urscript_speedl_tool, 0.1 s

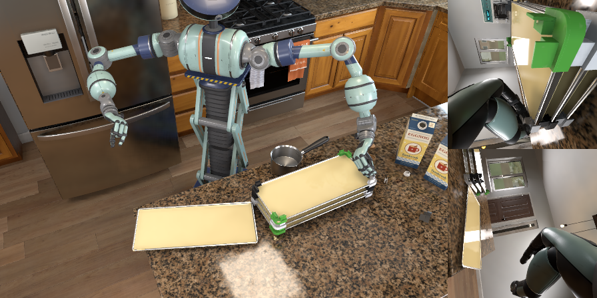R -455 955 1112, -10 54 -84, 78 -48 -40, 20, tips 15 22 124, 15 71 126, 6 44 74, -10 40 66. L 561 1067 1030, 41 58 -71, 83 8 55, 4, tips 14 -36 124, 21 -57 126, 4 -51 123, -13 -50 122. Camera 1168, -2 67 75, 100 2 0

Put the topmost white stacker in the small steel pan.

speedl(in_tool([0.000, 0.000, 0.000, 0.00, 0.00, 0.00]), a=5) # right
rq_move(202) # right
set_thumb([0.000, 0.000, 0.000]) # right
set_index([0.000, 0.000, 0.000]) # right
set_middle([0.000, 0.000, 0.000]) # right
set_ring([0.000, 0.000, 0.000]) # right
speedl(in_tool([-0.003, -0.004, -0.001, 0.00, 0.00, 0.00]), a=5) # left
rq_move(255) # left
set_thumb([0.000, 0.000, 0.000]) # left
set_index([0.004, 0.015, 0.003]) # left
set_middle([0.000, 0.000, 0.000]) # left
set_ring([0.000, 0.012, 0.000]) # left
